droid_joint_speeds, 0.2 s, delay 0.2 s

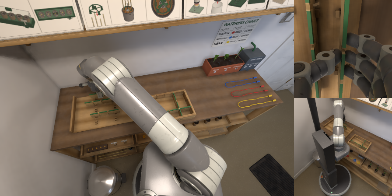R joints -55 62 -9 68 -9 53 17, 529 542 78, 11 4 -99, 95 29 12, 0, tips 0 -13 176, 30 10 178, 0 10 178, -30 10 178. Torso joints 891. Base. Head 5 58. Camera 9 163 885, 53 5 -85, 9 -100 0

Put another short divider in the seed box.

[0.00, -0.03, 0.00, 0.01, -0.01, 0.03, -0.01, 1.00, 0.000, 0.000, 0.000, 0.000, 0.000, 0.000, 0.000, 0.000, 0.000, 0.000, 0.000, 0.000, 0.000, 0.000, 0.000, 0.00, 0.00, 0.00]
